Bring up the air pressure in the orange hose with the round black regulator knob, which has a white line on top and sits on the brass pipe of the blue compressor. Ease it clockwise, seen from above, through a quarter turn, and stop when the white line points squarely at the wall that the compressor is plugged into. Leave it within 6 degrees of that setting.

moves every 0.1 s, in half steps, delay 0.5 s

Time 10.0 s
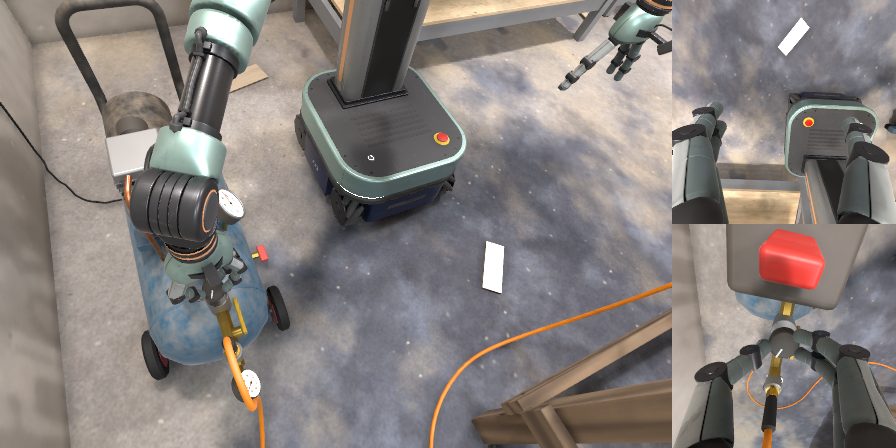C559 R468646310500600499583500555024t500478645i512518645m488519645e482555381 L648613420500600500408500460126t500575645i512426647m488426647e619580489

R501498504502562499500
R503498503500556500500
R504498505500542500500
R502498506500530500500
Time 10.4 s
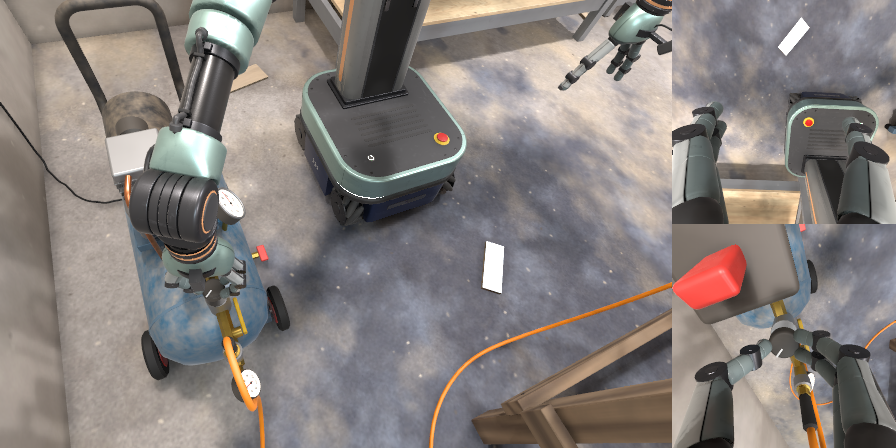C559 R468646310500600499600500508024t500478645i512518645m488519645e483555381 L648613420500600500408500460126t500575645i512426647m488426647e619580489

hold
hold
hold
hold
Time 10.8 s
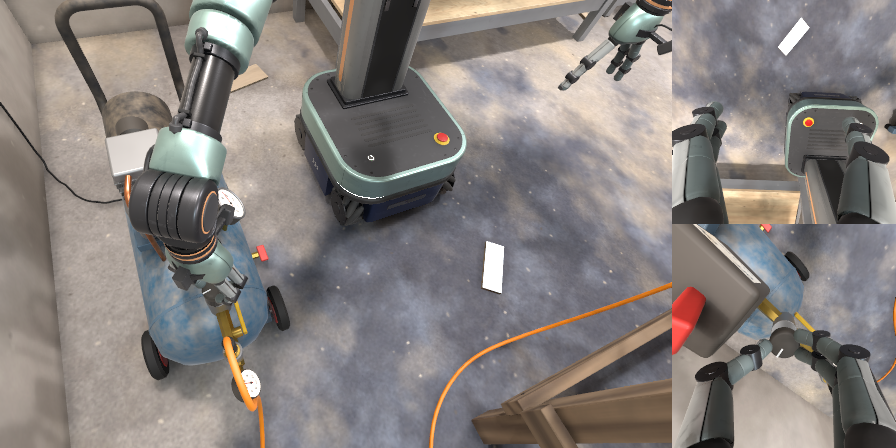C559 R468646310500600500593500462024t500478645i512519645m488519645e483555381 L648613420500600500408500460126t500575645i512426647m488426647e619580489

R503498503
hold
R503496503t500510497i500494498m500493498
Rt500501500i500499500m500499500
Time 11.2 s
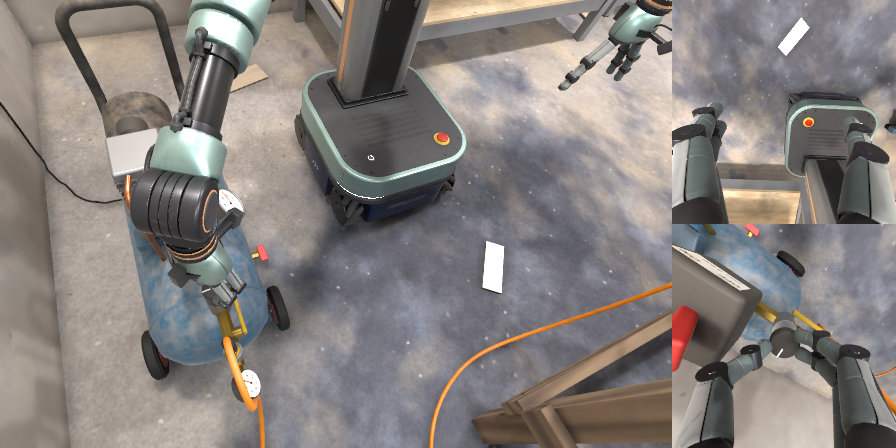C559 R468646310500600499587500450024t500478645i512519645m488519646e483555381 L648613420500600500408500460126t500575645i512426647m488426647e619580489

R501488504500502500500t500499500i500502500m500502500
R501478504t500498500i500503500m500503500
R501458502t500497500i500504500m500504500
R501440502t500491500i500510500m500509500
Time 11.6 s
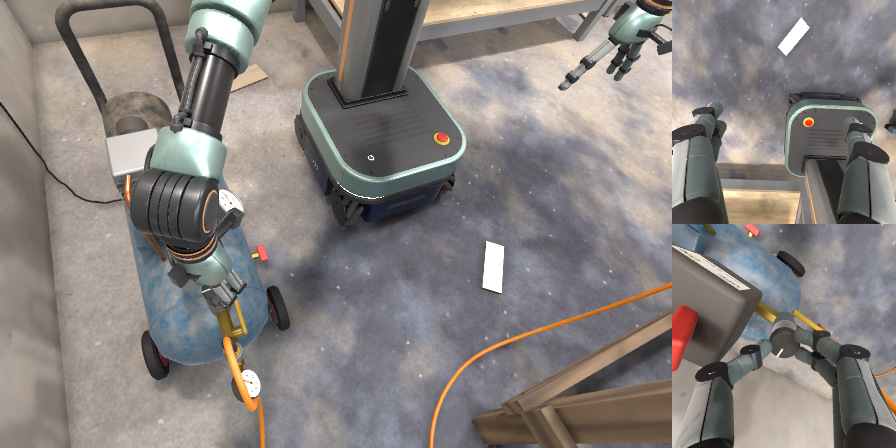C559 R468646310500600500587500450024t500478645i512519645m488519646e483555381 L648613420500600500408500460126t500575645i512426647m488426647e619580489

R499422503t500491500i500511501m500510501
R501410502t500493500
R501410502t500496500m500505501
R500418500
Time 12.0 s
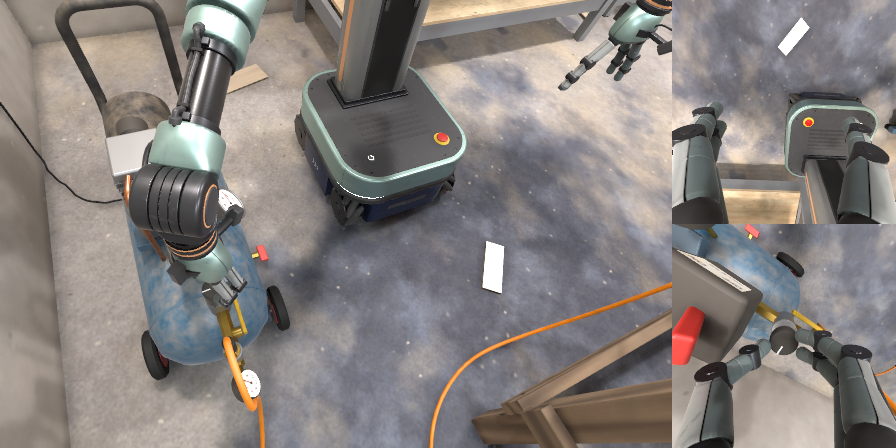C559 R468643310500600500586500450028t500476645i512521645m488521646e481556383 L648613420500600500408500460126t500575645i512426647m488426647e619580489

R500436500
R501456502i500501500
R501476502
hold
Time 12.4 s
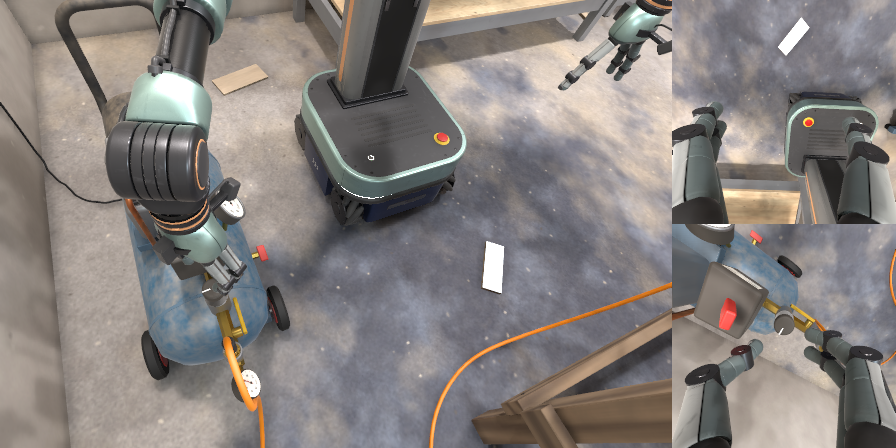C559 R468627310500600499586500450047t500467645i512531646m488531647e472554388 L648613420500600500408500460126t500575645i512426647m488426647e618580489

hold
R501496502
R501496502
hold
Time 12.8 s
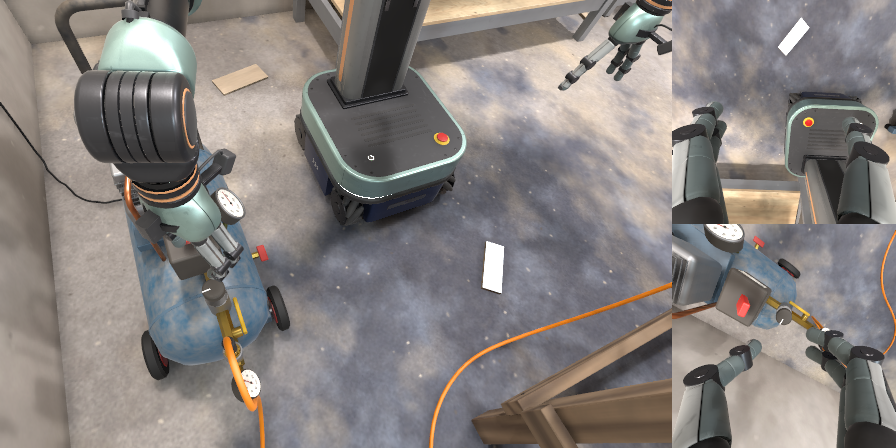C559 R468615310500600500586500450049t500466645i512532646m488532647e466549389 L648613420500600500408500460126t500575645i512426647m488426647e618580489

hold
hold
hold
hold
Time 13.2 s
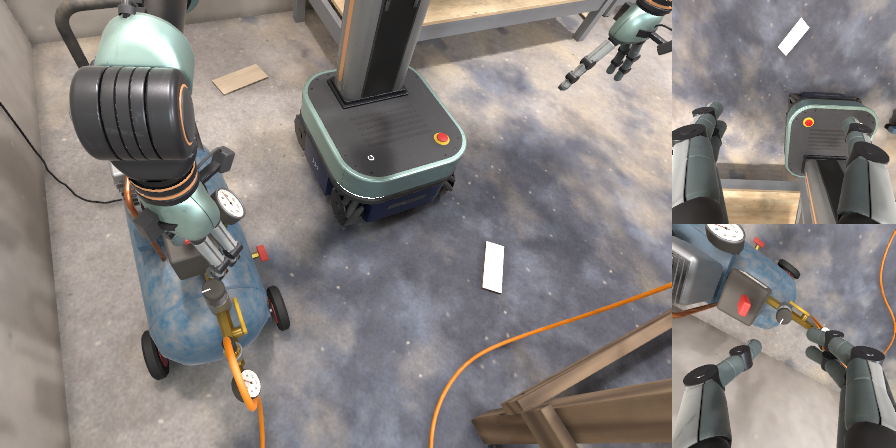C559 R468614310500600500586500450049t500466645i512533646m488532647e465549389 L648613420500600500408500460126t500575645i512426647m488426647e619580489

hold
hold
hold
hold
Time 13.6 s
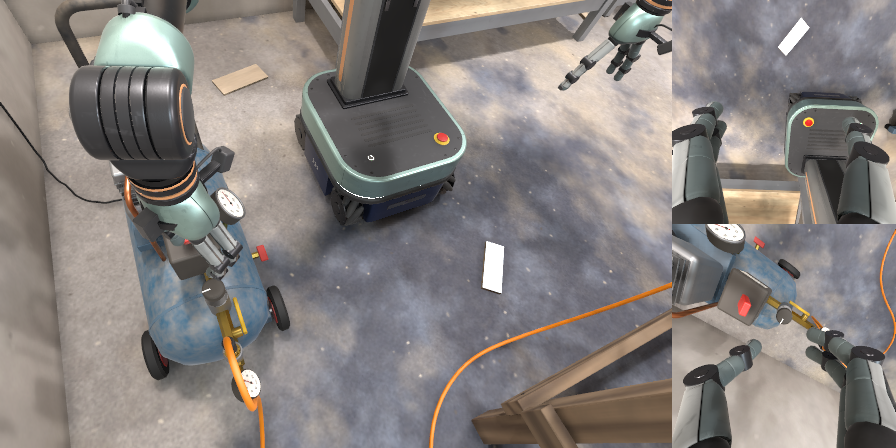C559 R468614310500600500586500450049t500466645i512533646m488532647e465549389 L648613420500600500408500460126t500575645i512426647m488426647e619580489

hold
hold
hold
hold
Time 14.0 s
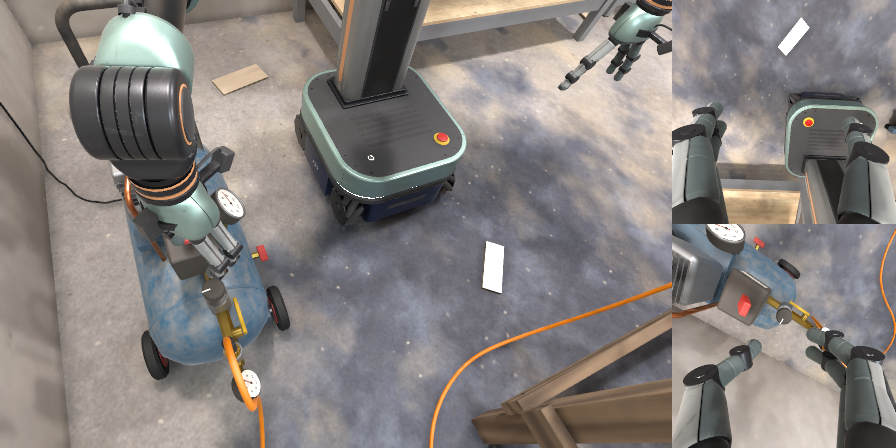C559 R468614310500600500586500450049t500466645i512533646m488532647e465549389 L648613420500600500408500460126t500575645i512426647m488426647e619580489

done
